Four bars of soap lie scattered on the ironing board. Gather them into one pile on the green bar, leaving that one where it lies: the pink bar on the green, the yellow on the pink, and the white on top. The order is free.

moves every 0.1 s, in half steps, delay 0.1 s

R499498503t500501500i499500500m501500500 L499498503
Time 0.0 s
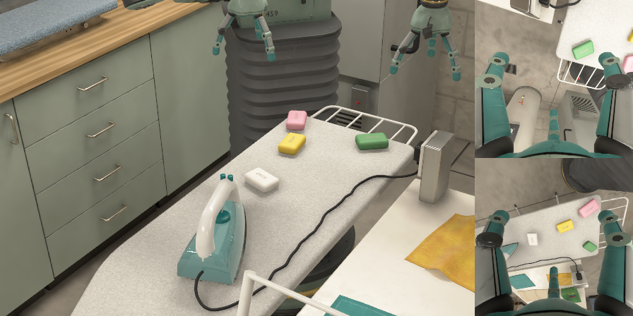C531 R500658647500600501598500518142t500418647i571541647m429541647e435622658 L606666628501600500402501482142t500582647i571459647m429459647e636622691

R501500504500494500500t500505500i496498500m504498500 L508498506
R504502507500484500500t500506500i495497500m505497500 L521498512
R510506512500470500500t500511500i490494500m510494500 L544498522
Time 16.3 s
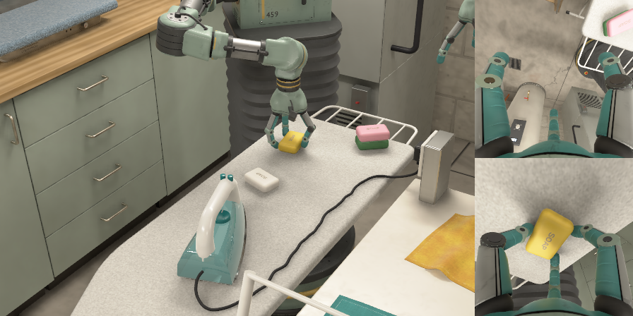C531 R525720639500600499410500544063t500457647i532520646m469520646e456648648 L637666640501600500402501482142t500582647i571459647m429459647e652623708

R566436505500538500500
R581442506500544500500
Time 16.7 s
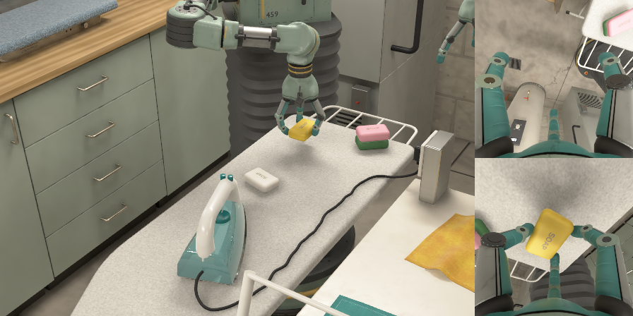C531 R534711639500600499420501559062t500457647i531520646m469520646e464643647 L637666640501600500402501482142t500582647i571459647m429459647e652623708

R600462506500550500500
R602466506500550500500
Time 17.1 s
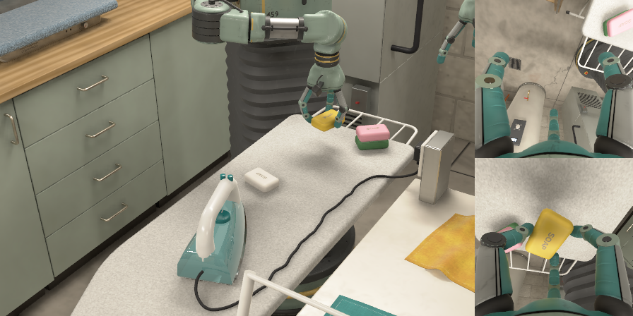C531 R550705640499600500439500579062t500456647i531519646m468519646e480641647 L637666640501600500402501482142t500582647i571459647m429459647e652623708

R603480508499550498500
R599484507500550500500
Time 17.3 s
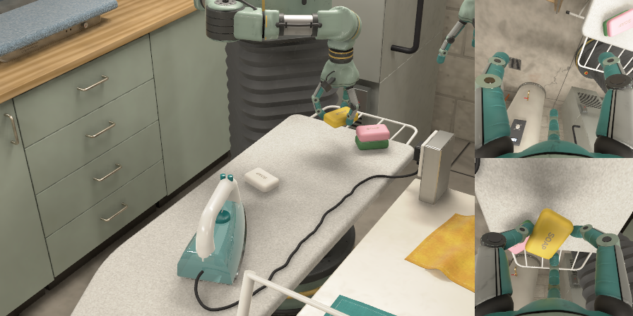C531 R559703640500600500450500587062t500456647i531519646m468519646e488641648 L637666640501600500402501482142t500582647i571459647m429459647e652622708

R592488507498550501500
R575494506498546501500i499492499
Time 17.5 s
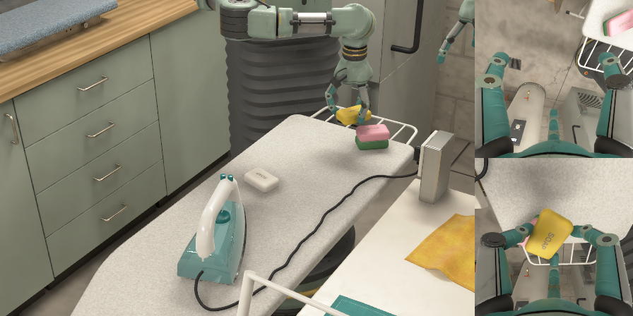C531 R567701640499600500463500593062t500456647i531519646m468519646e497641650 L637666640501600500402501482142t500582647i571459647m429459647e652622708

R554500504497542499500
R532504503499530498500
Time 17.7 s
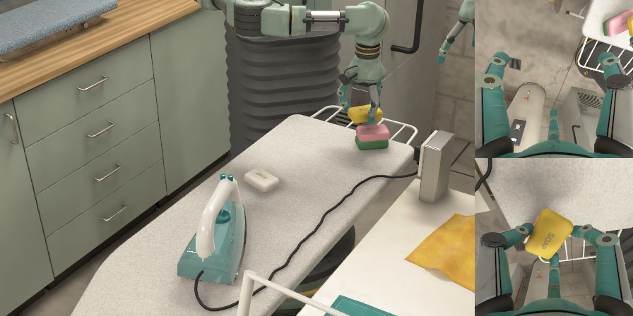C531 R574701640499600500476500597062t500456647i531519646m468519646e505641653 L637666640501600500402501482142t500582647i571459647m429459647e652622708

R513502502499518498500
hold
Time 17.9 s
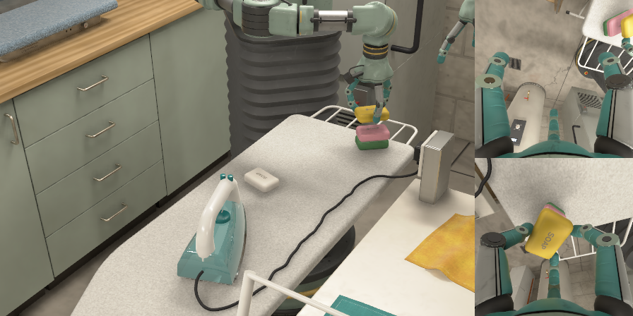C531 R578702640499600500486500599062t500456647i532518646m469519646e508642654 L637666640501600500402501482142t500582647i571459647m429459647e652622708

hold
hold
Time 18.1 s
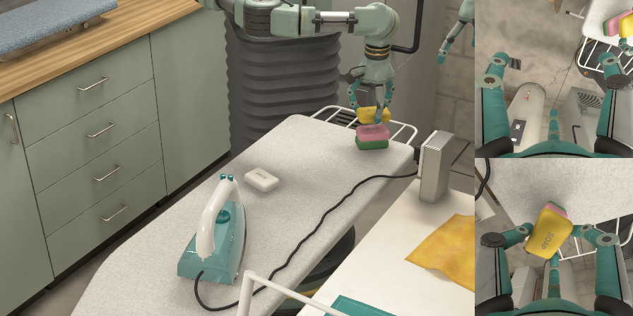C531 R578702640499600500489500599062t500456647i532518646m469519646e509642655 L637666640501600500402501482142t500582647i571459647m429459647e652622708

hold
R499512504
R500524506500502500500
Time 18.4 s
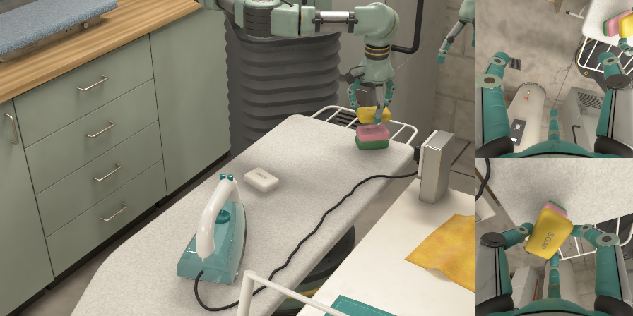C531 R579702640499600500489500599062t500456647i532518646m469519646e509642655 L637666640501600500402501482142t500582647i571459647m429459647e652622708

R500534506
R499532504
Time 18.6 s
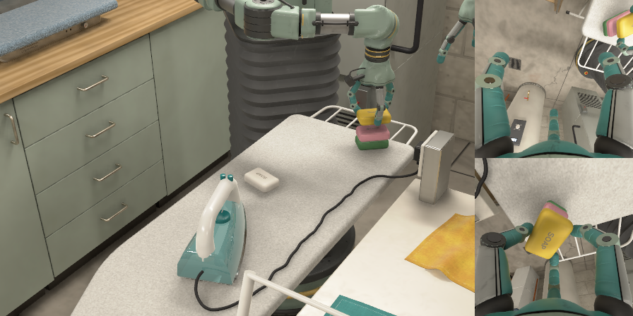C531 R579704640499600500490500599062t500456647i532518646m469519646e509643655 L637666640501600500402501482142t500582647i571459647m429459647e652622708

R499526503
R496516501t500510498i499495499m504494498
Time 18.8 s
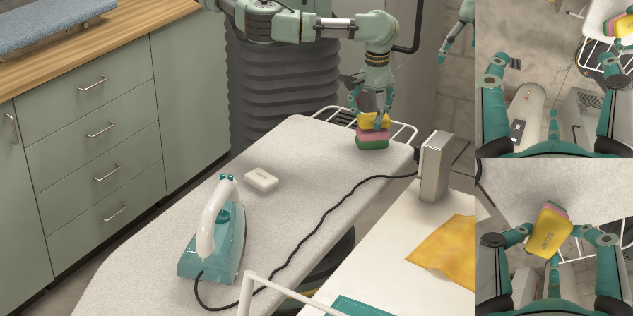C531 R579707641499600500490500600062t500456647i532518646m469519646e509645655 L637666640501600500402501482142t500582647i571459647m429459647e652622708

Rt500503500i500498500m501498500
Rt500499500i501500500m499500500
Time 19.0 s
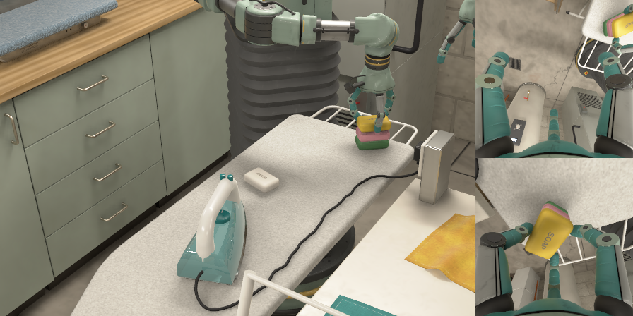C531 R579709641499600500490500600063t500455647i532518646m469519646e510646655 L637666640501600500402501482142t500582647i571459647m429459647e652622708

Rt500498500i502501500m498501500
Rt500497500i503502500m497501500
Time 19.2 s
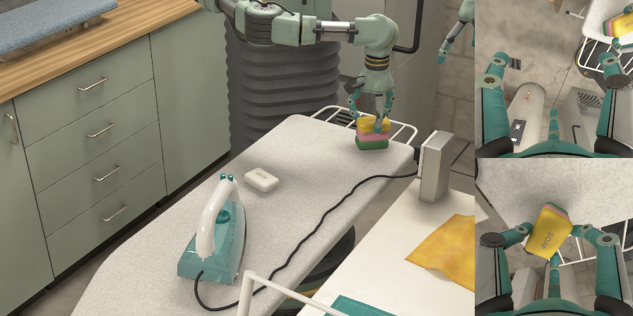C531 R579709640499600500490500600065t500454647i532519646m468520647e509647655 L637666640501600500402501482142t500582647i571459647m429459647e652622708

Rt500496500i504502500m496502500
Rt500489500i513507500m486507500
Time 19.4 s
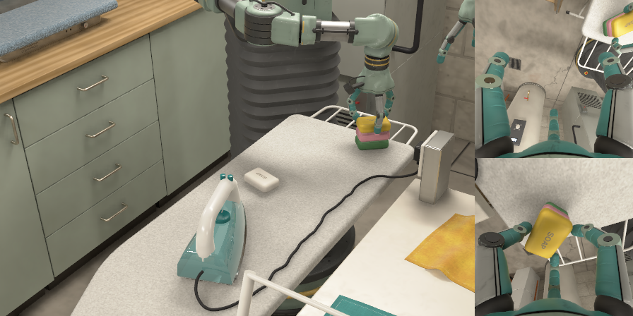C531 R579709641499600500490500600068t500452647i534520646m467521647e509647655 L637666640501600500402501482142t500582647i571459647m429459647e652622708

Rt500488499i516509500m483508500
Rt500493499m486507500
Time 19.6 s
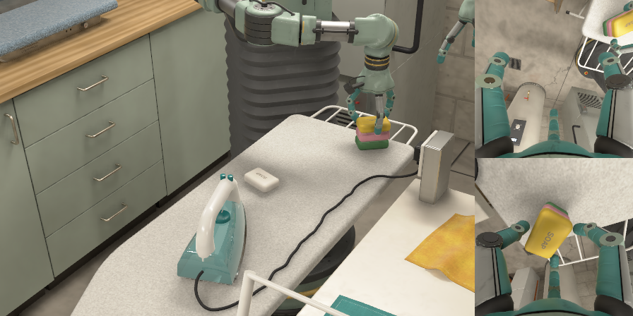C531 R579709640499600500490500600082t500446647i540523647m460524647e509647655 L637666640501600500402501482142t500582647i571459647m429459647e652622708

Ri507504500
hold
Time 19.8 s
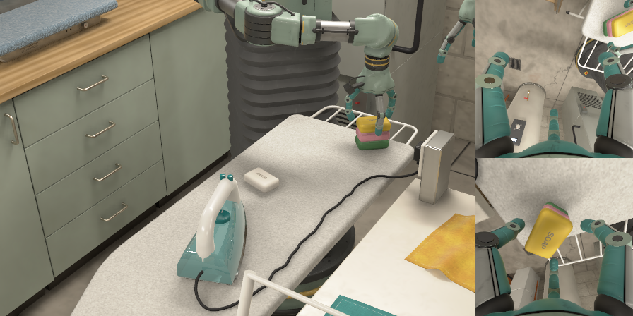C531 R579709640499600500490500600098t500441646i549528646m451528647e509647655 L637666640501600500402501482142t500582647i571459647m429459647e652622708

R494486502
R491472499
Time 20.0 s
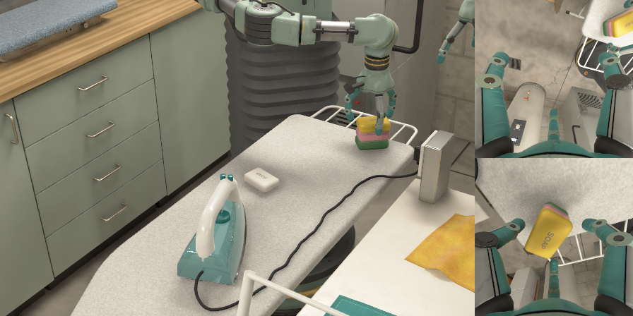C531 R579709640499600500490500600100t500442646i550529647m450529647e509647655 L637666640501600500402501482142t500582647i571459647m429459647e652622708

R473456487500506500500
R452446473500514500500
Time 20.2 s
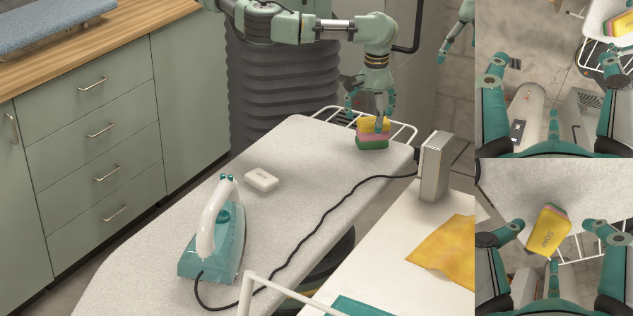C531 R578707640499600500490500600100t500442646i550529647m450529647e509646655 L637666640501600500402501482142t500582647i571459647m429459647e652622708

R426448456500526500500e434476477
R404456442500534500500e422486472
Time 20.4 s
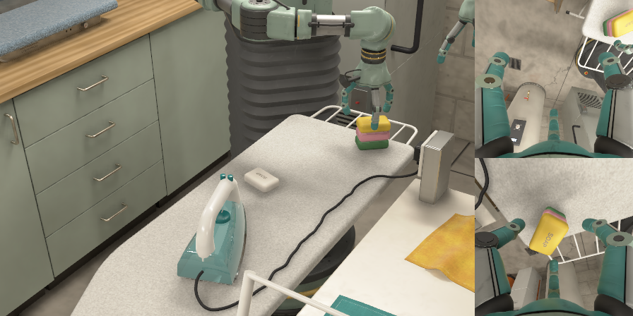C531 R575703638499600500494500600100t500442646i550529647m450529647e507643654 L637666640501600500402501482142t500582647i571459647m429459647e652622708

R391470433500540500500
R386482431500542500500
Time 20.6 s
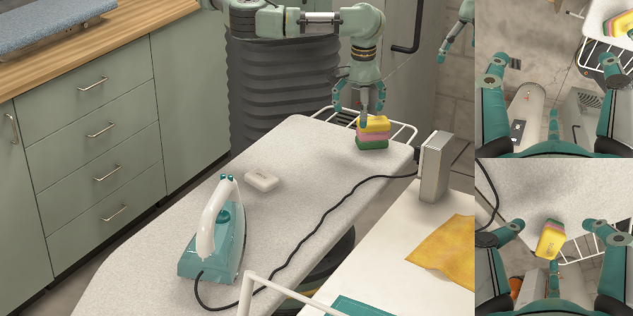C531 R567699633499600500504500600100t500442646i550529647m450529647e500641651 L637666640501600500402501482142t500582647i571459647m429459647e652622708

R384492429500542500500
R384496429500542500500
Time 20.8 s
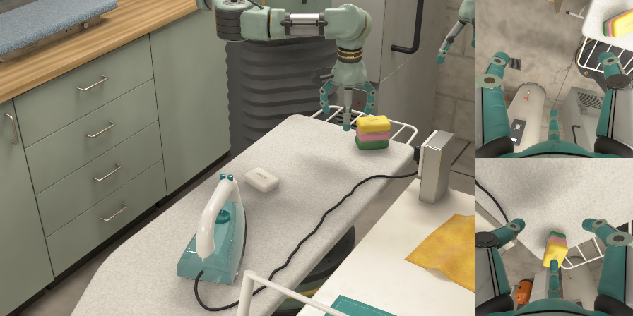C531 R558698628499600500516500599100t500442646i550529647m450529647e492641649 L637666640501600500402501482142t500582647i571459647m429459647e652622708

R384502429500542500500
R384508429500542500500
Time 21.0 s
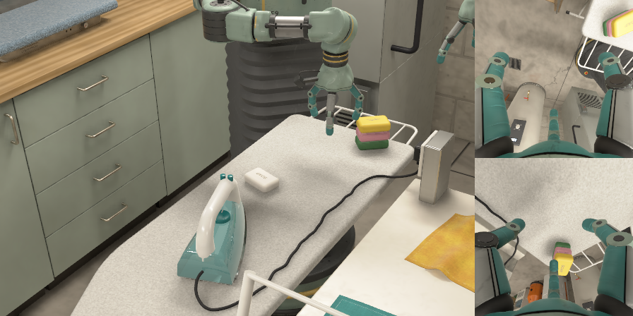C531 R546698621499600500530500595100t500442646i550529647m450529647e481641647 L637666640501600500402501482142t500582647i571459647m429459647e652622708

R384512429500542500500
R386514429500542500500
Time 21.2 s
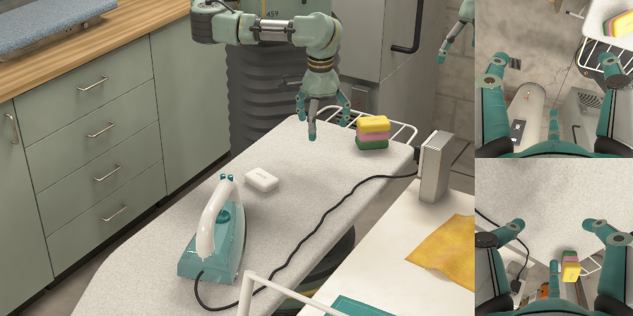C531 R540699616500600500538500592100t500442646i550529647m450529647e477642647 L637666640501600500402501482142t500582647i571459647m429459647e652622708

R386516431500542500500
R385522433500542500500
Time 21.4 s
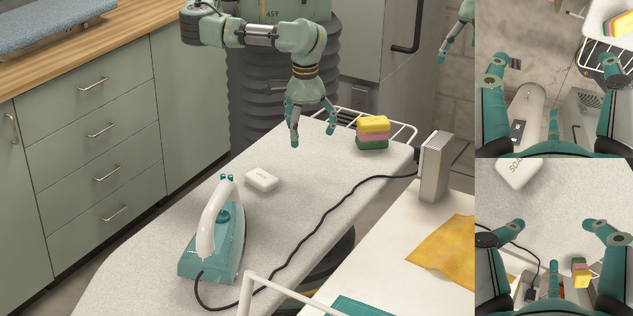C531 R530700611500600500549500587100t500442646i550529647m450529647e471643647 L637666640501600500402501482142t500582647i571459647m429459647e652622708

R391524438500542500500
R401528445498542501500
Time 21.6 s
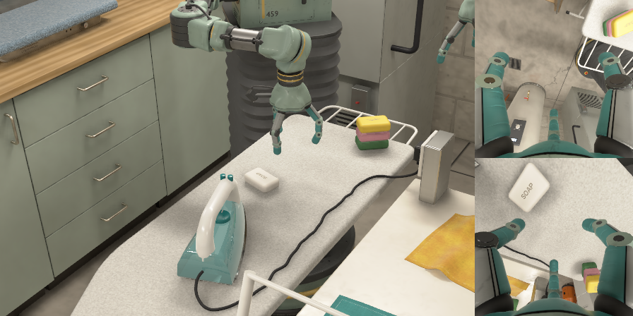C531 R521702605500600501558500581100t500442646i550529647m450529647e465644647 L637666640501600500402501482142t500582647i571459647m429459647e652622708

R424526457498538501500
R445524471498532501500
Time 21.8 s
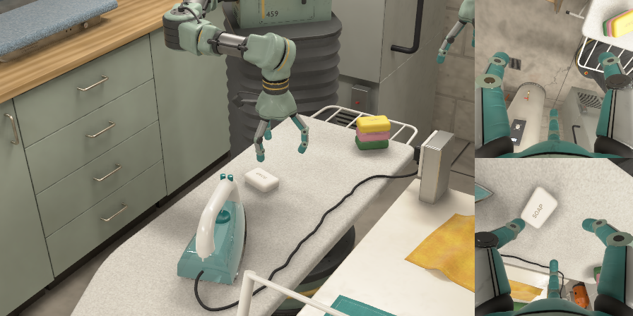C531 R514704601500600500568500574100t500442646i550529647m450529647e461645647 L637666640501600500402501482142t500582647i571459647m429459647e652622708

R468518485500522500500
R484508495500512500500
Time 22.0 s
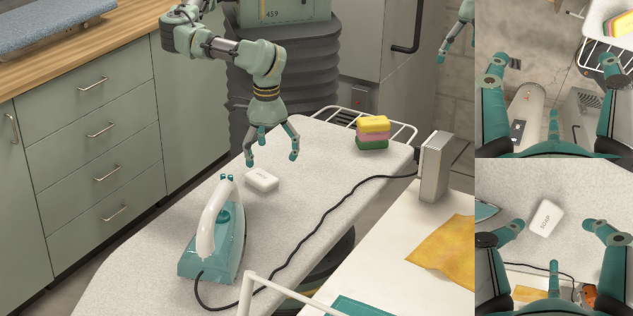C531 R509707598500600500574500567100t500442646i550529647m450529647e458647648 L637666640501600500402501482142t500582647i571459647m429459647e652622708

hold
hold
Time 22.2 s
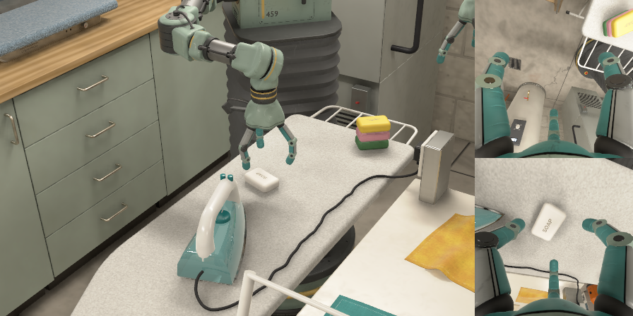C531 R508708598500600500576500565100t500442646i550529647m450529647e458648648 L637666640501600500402501482142t500582647i571459647m429459647e652622708

R499498503
hold
R499504503
R498518501
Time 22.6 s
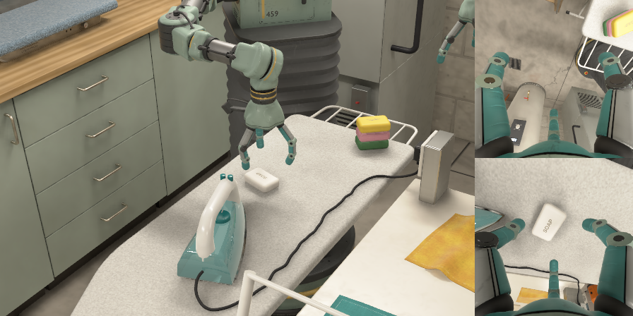C531 R508708598500600500576500565100t500442646i550529647m450529647e458648648 L637666640501600500402501482142t500582647i571459647m429459647e652622708

R500538500
R498556501
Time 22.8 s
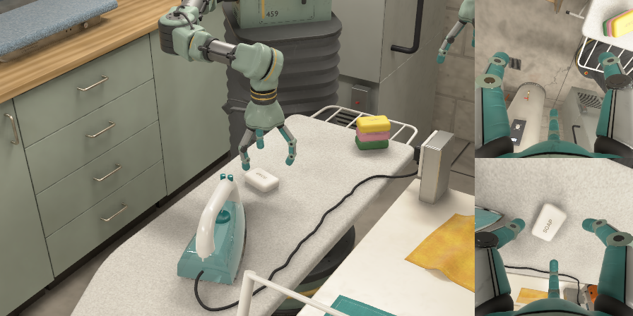C531 R508708598500600500576500565100t500442646i550529647m450529647e458648648 L637666640501600500402501482142t500582647i571459647m429459647e652622708

R498564501
R498558501
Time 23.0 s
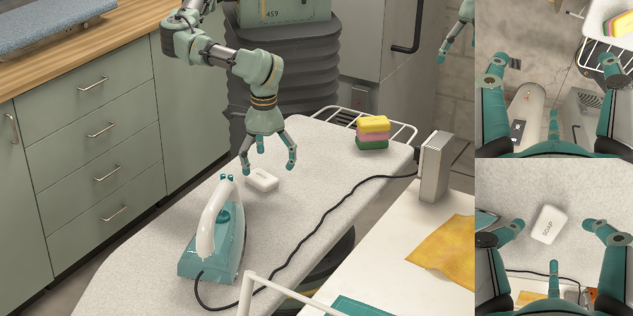C531 R508713597500600500576500565100t500442646i550529647m450529647e458651648 L637666640501600500402501482142t500582647i571459647m429459647e652622708

R499546503t500508500i495497500m505497500
R499528503t500514500i490494500m510494500
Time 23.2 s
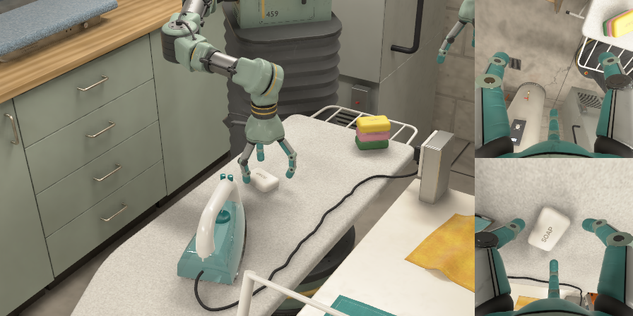C531 R508718597500600501576500565100t500442646i550529647m450529647e459654648 L637666640501600500402501482142t500582647i571459647m429459647e652622708

R497516503i490494500m510494500
Rt500509500i490494500m510494500
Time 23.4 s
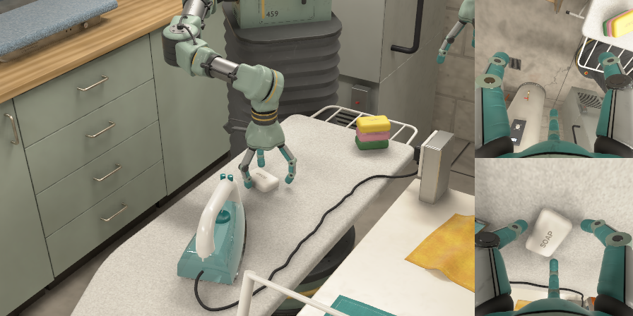C531 R508721597500600501576500565089t500449646i546527647m454527647e459656648 L637666640501600500402501482142t500582647i571459647m429459647e652622708

Rt500511500i490494500m510494500
Rt500498500i490494500m510494500
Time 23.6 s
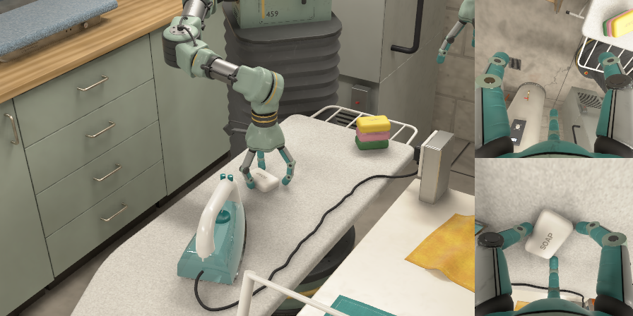C531 R508722597500600500576500565076t500455646i540523647m460523647e459656648 L637666640501600500402501482142t500582647i571459647m429459647e652622708

Rt500501500i499499500m501499500
Rt500504499i497497499m503497499
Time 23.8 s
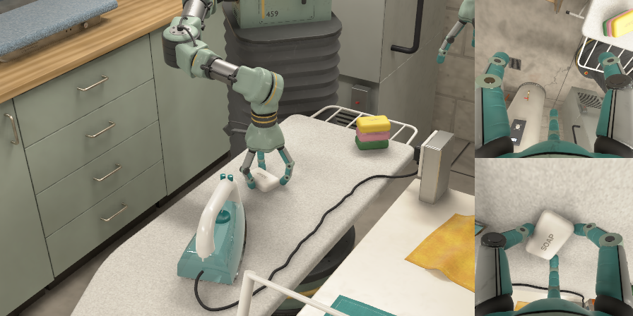C531 R508722597500600500576500565068t500457647i536522647m464522647e459657648 L637666640501600500402501482142t500582647i571459647m429459647e652622708

Rt500511498i495496498m505496498
R502486506t500512498i493494498m507494498
R507472508t500513498i492492498m508493498
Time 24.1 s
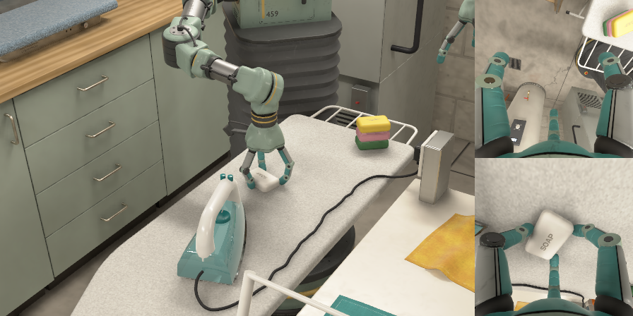C531 R508722597499600500576500565066t500457646i534521646m466521646e459657648 L637666640501600500402501482142t500582647i571459647m429459647e652622708

R522452518500494500500m508492498
R541438529500486500500t500511498i493491498
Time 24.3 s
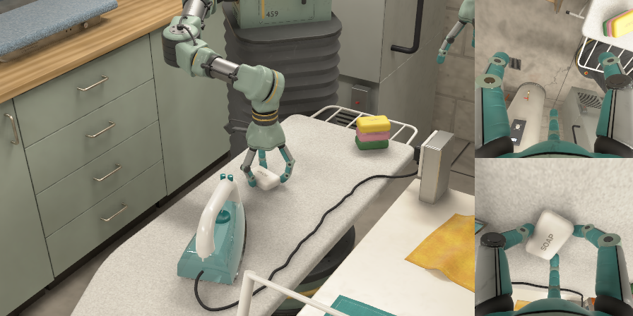C531 R509720598500600500576500565064t500457646i533521646m467521646e459656648 L637666640501600500402501482142t500582647i571459647m429459647e652622708

R565430547500474500500m506491498
R583432558500466500500
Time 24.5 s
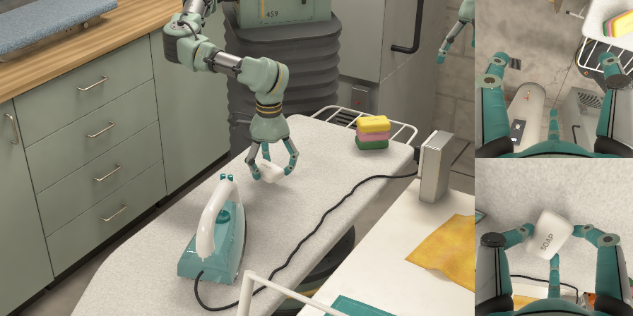C531 R512716600500600500574500568064t500457646i533520646m467520646e460653648 L637666640501600500402501482142t500582647i571459647m429459647e652622708

R596438566500460500500
R604444570500458500500e568474496
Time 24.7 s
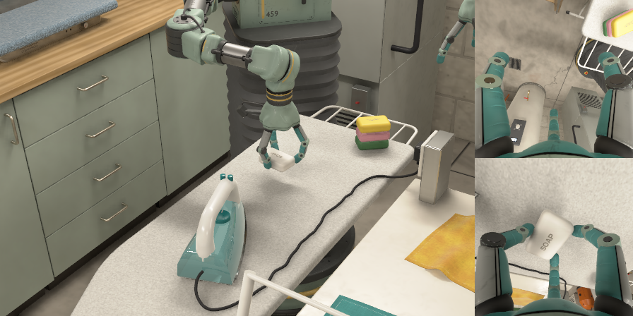C531 R519710604499600500567500575064t500457646i533520646m467520646e462650647 L637666640501600500402501482142t500582647i571459647m429459647e652622708

R606450572500458500500i495491498m505491498
R609454573500458500500
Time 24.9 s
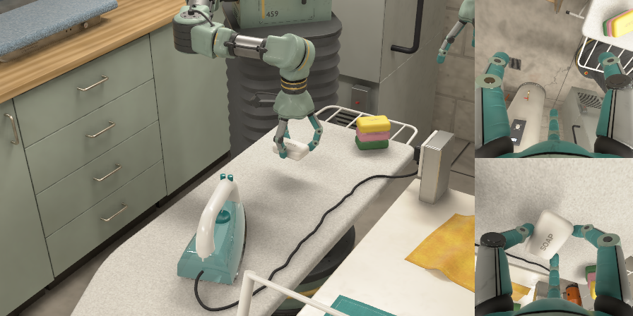C531 R528706609499600500557500582064t500457646i533520646m467520646e466647647 L637666640501600500402501482142t500582647i571459647m429459647e652622708

R609458573500458500500
R609464575500456500500
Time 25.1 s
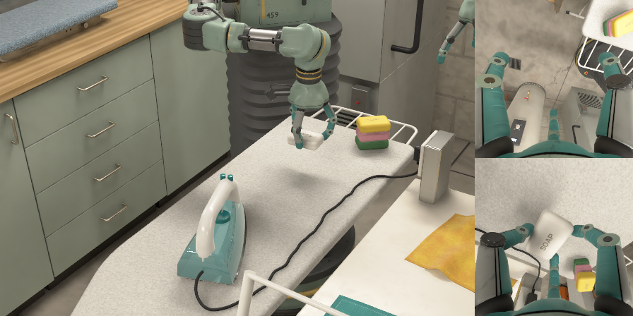C531 R537703615499600500548501588064t500457646i533520646m467520646e472645647 L637666640501600500402501482142t500582647i571459647m429459647e652623708

R609468575500456500500
R610470577502456499500i496490498m504491498
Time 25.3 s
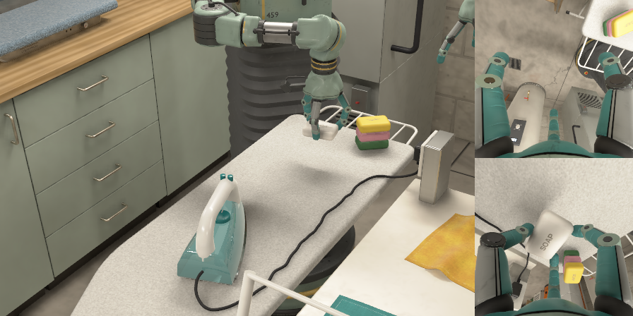C531 R546700620499600500537501593064t500457646i533520646m467520646e479643647 L637666640501600500402501482142t500582647i571459647m429459647e652623708

R611472574501458497500
R611474574499458498500
